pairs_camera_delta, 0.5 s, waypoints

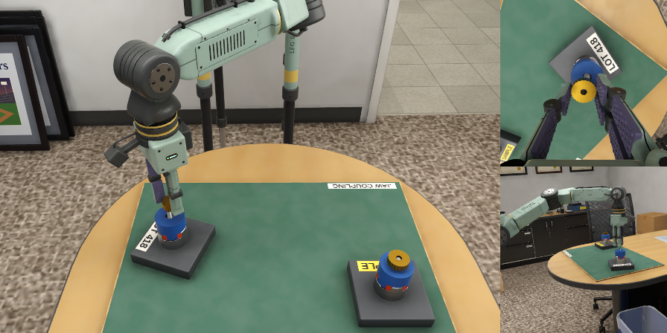R -137 55 767, 2 76 65, -53 -54 66, 33. Base. Camera 674, -1 -77 -64

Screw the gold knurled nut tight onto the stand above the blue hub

position x=-9 y=+2 z=+3 rotation rx=-0.2 ry=-3.1 rz=-2.0 grip=-10
